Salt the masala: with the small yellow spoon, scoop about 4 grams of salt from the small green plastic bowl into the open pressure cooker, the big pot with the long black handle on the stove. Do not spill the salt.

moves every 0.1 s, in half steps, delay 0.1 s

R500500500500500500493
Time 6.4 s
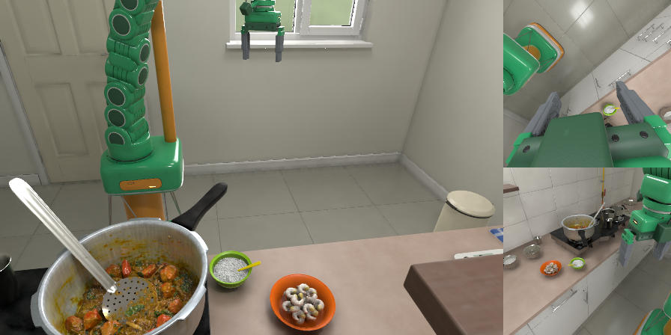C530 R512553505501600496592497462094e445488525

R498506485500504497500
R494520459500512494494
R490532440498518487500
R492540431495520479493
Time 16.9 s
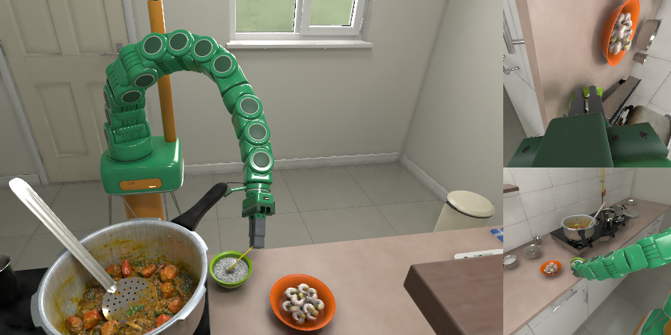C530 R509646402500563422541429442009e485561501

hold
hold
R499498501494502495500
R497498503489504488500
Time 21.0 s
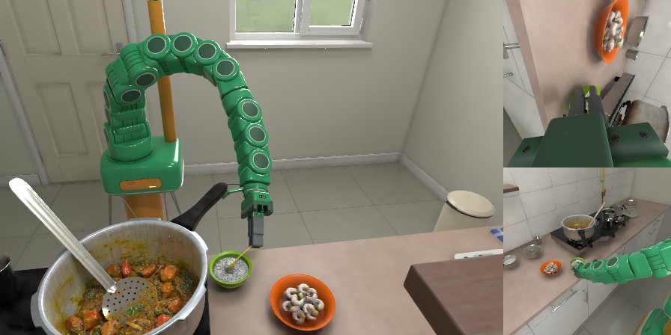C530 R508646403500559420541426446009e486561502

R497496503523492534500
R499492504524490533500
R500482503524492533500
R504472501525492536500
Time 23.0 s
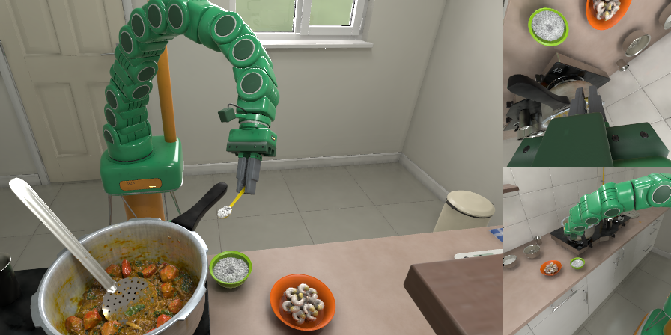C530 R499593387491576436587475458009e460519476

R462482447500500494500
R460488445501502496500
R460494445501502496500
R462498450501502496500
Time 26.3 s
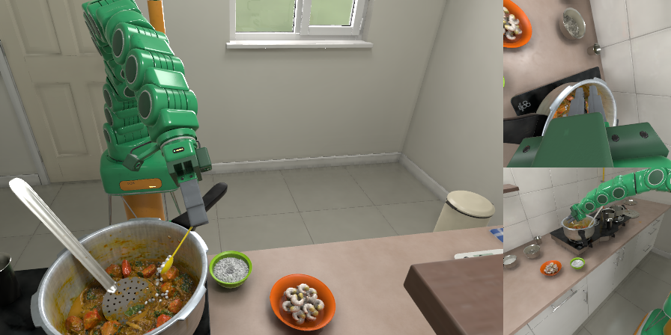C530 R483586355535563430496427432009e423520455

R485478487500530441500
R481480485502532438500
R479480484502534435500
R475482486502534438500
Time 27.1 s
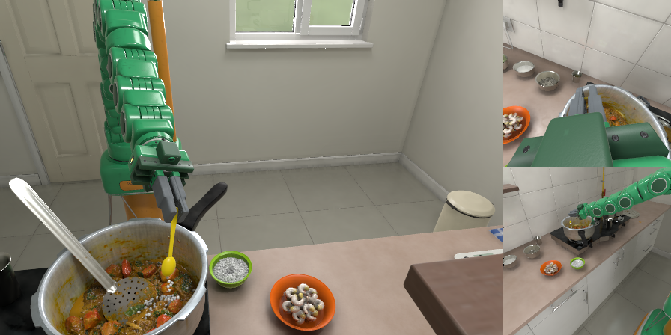C530 R474578349538528412416472454009e429523462

hold
hold
R500502500500500500500
hold
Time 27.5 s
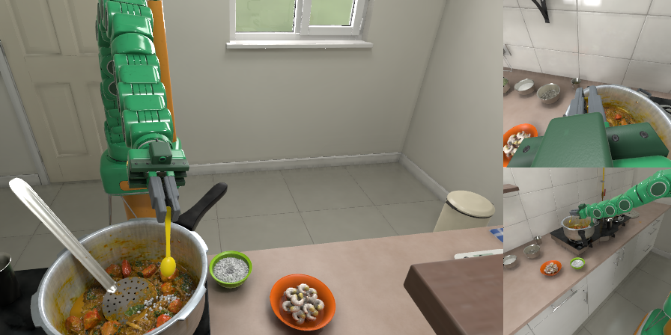C530 R473577349536525410411480459009e430524463

hold
R501500501
R501502501
hold
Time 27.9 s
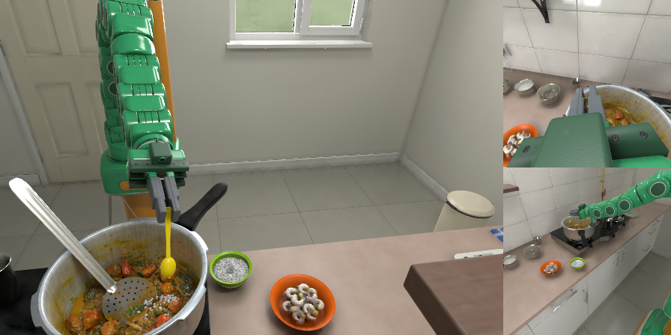C530 R473578349536525410411480459009e430524463

hold
hold
hold
hold
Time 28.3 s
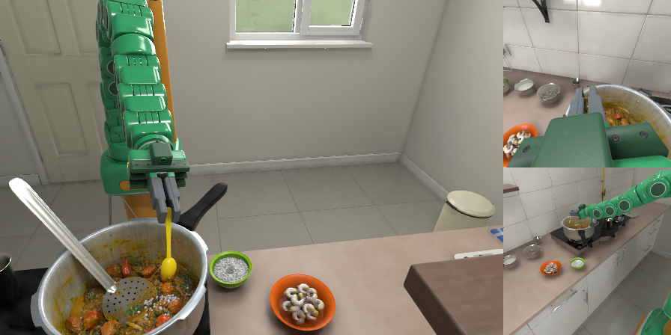C530 R473578349536525410411480459009e430524463

hold
hold
hold
hold
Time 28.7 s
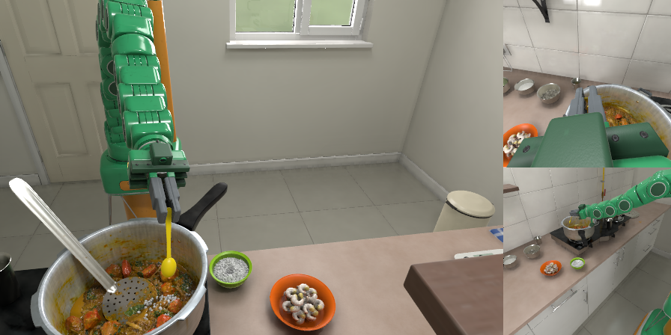C530 R473578349536525410411480459009e430524463

hold
hold
hold
hold
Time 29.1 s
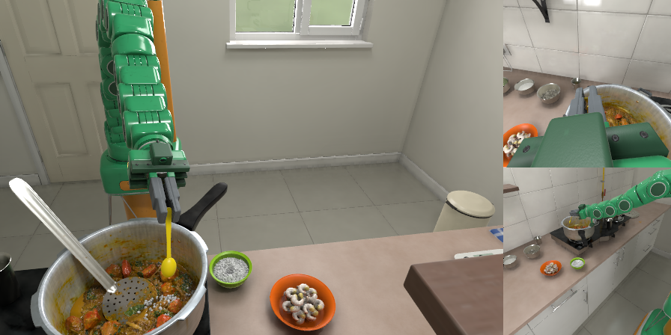C530 R473578349536525410411480459009e430524463

hold
hold
hold
hold
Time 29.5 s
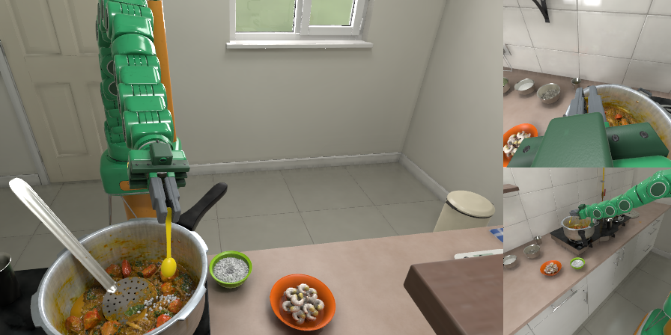C530 R473578349536525410411480459009e430524463

hold
hold
hold
hold
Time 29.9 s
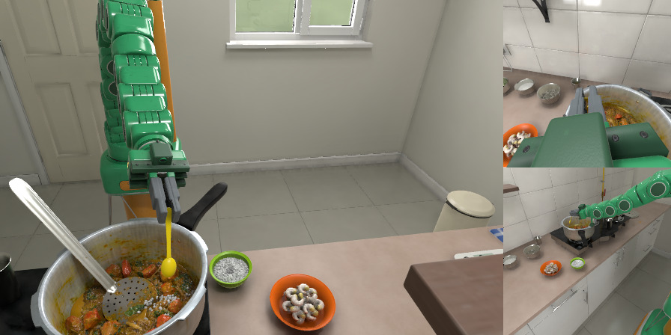C530 R473578349536525410411480459009e430524463

hold
hold
hold
hold
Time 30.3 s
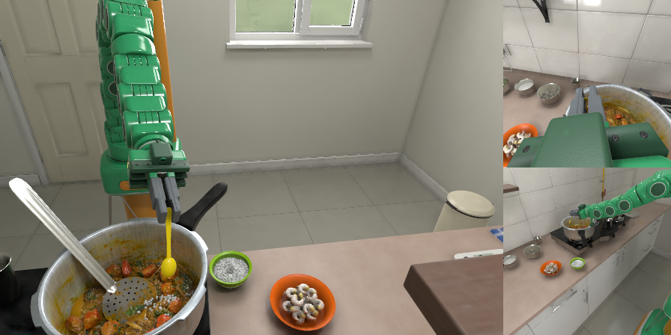C530 R473578349536525410411480459009e430524463

hold
hold
hold
hold
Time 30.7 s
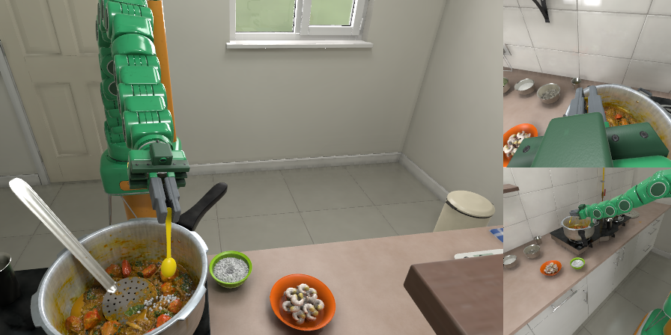C530 R473578349536525410411480459009e430524463

hold
hold
hold
hold
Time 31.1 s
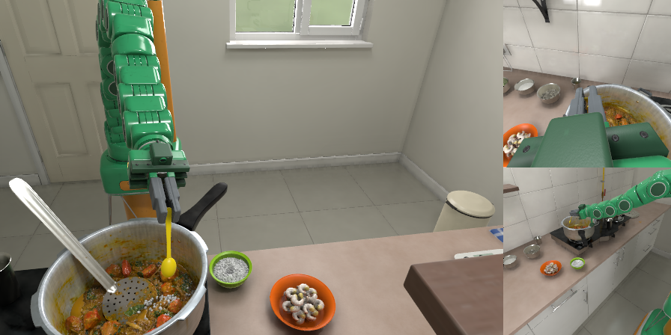C530 R473578349536525410411480459009e430524463

hold
hold
hold
hold
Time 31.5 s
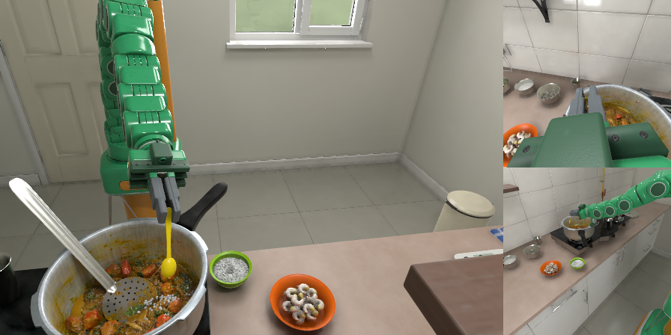C530 R473578349536525410411480459009e430524463

hold
hold
hold
hold
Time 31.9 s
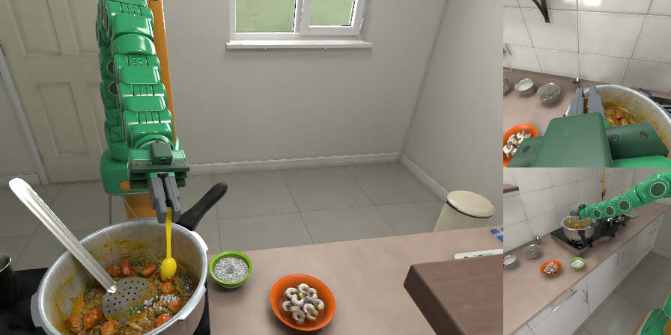C530 R473578349536525410411480459009e430524463

hold
hold
hold
hold
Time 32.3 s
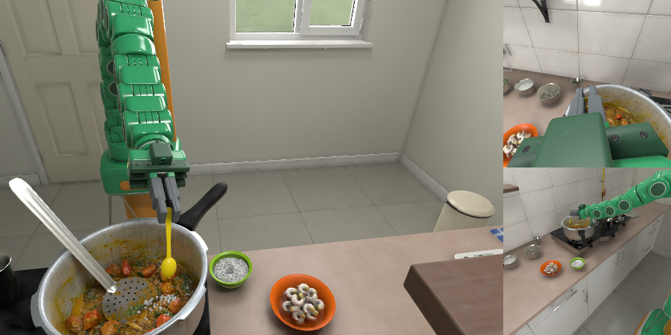C530 R473578349536525410411480459009e430524463

hold
hold
hold
hold
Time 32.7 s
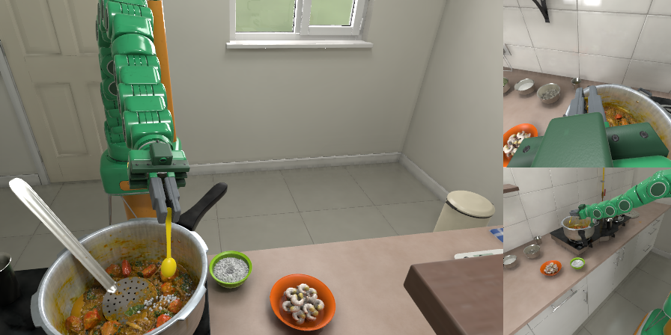C530 R473578349536525410411480459009e430524463

hold
hold
hold
hold
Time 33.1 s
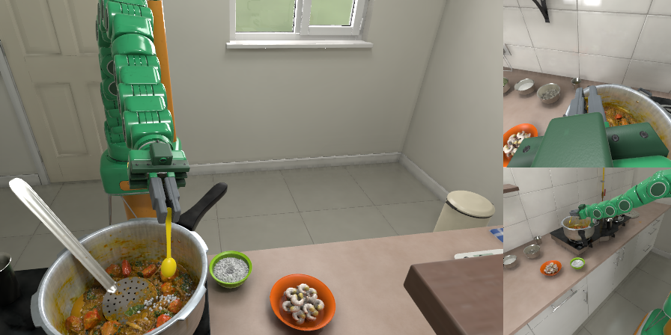C530 R473578349536525410411480459009e430524463

hold
hold
hold
hold
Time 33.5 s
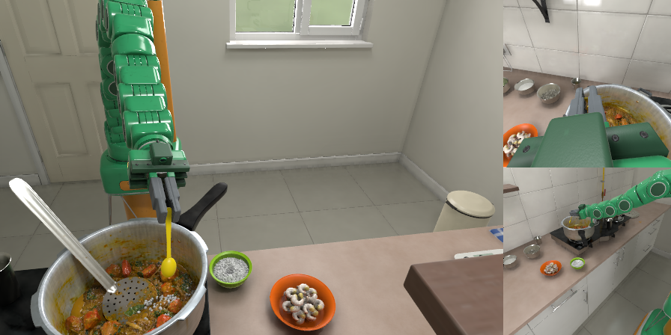C530 R473578349536525410411480459009e430524463

hold
hold
hold
hold
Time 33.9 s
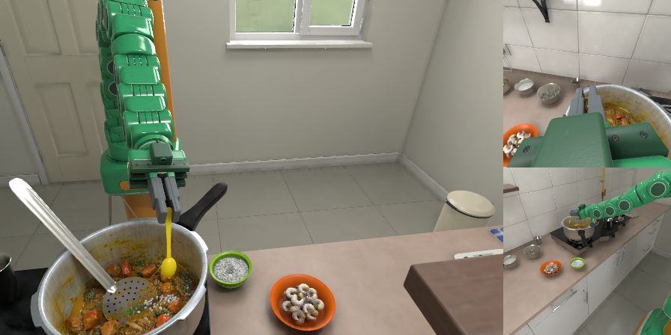C530 R473578349536525410411480459009e430524463

R514494505497486524500
R526490510494470551500
R530488514495464563500
R531492517496464564500
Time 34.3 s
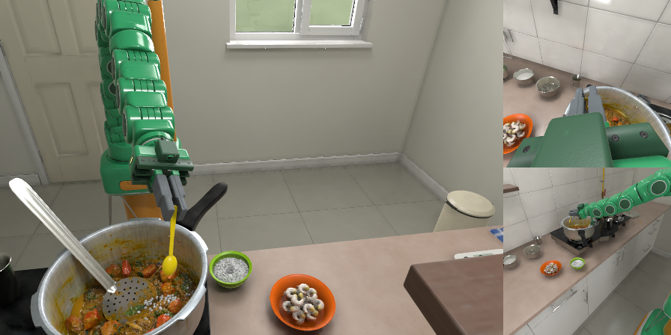C530 R477577350541532415425459448009e426520461

R530498524498464565500
R527502527498464565500
R526504528499466567500
R527512533499468569500
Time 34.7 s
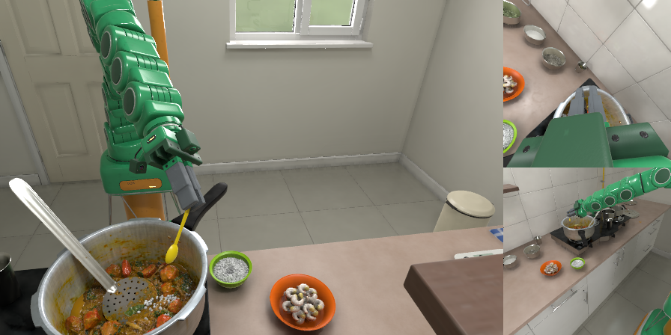C530 R483577355543552426469431434009e420517457

R529514537501472571500
R532522545503474575500
R540528557502472585500
R549536571504472595500
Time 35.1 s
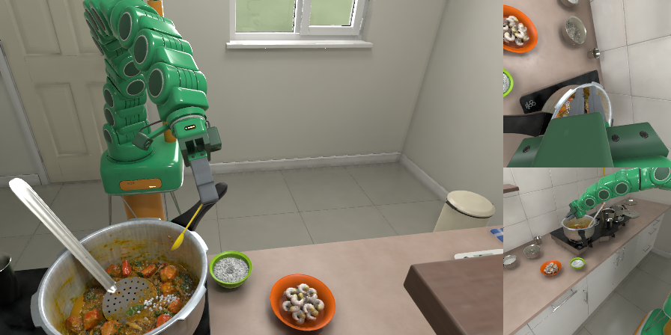C530 R489581364525571435523430433009e435516461

R555540579504476598500
R558542585504480592500
R560540586506486578500
R557544583510492560500
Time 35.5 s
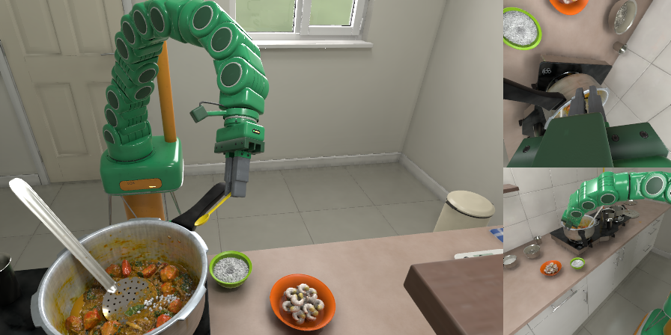C530 R500589380485577438572466440009e468524472

R557566581514496545500
R555596579516498536500
R540608566515500522500
R520610547515504508500
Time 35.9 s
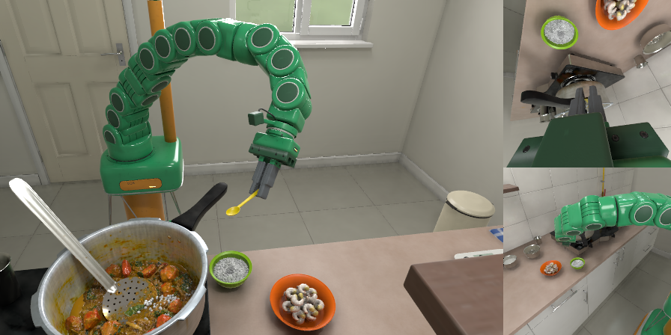C530 R511605397463574445580496441009e488538478

R507610528515516495500
R502610515515526489500
R500596506515532486500
R500574497513536482500
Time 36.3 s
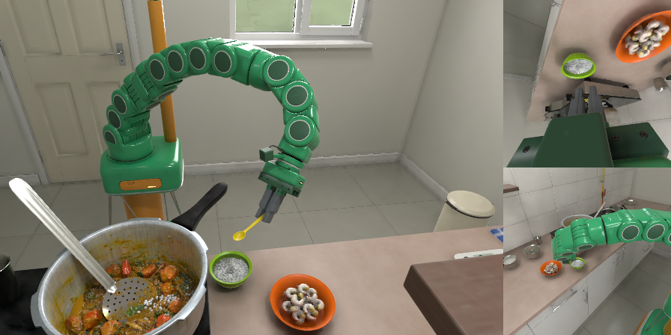C530 R512628402458581458571501430009e493550471

R498556487513542479500
R493540481513546479500
R496536478510544482500
R499534475505542486500
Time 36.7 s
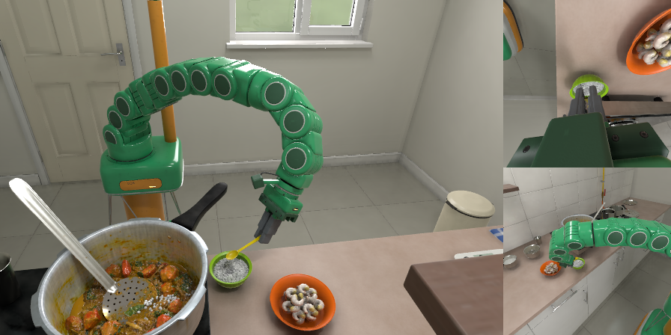C530 R511639399461590480546500411009e493561458

R503528473502540489500e511564464
R503530479501536493500e515572471
R505526480498530496500e511562470
R502522483500526497500e502550467
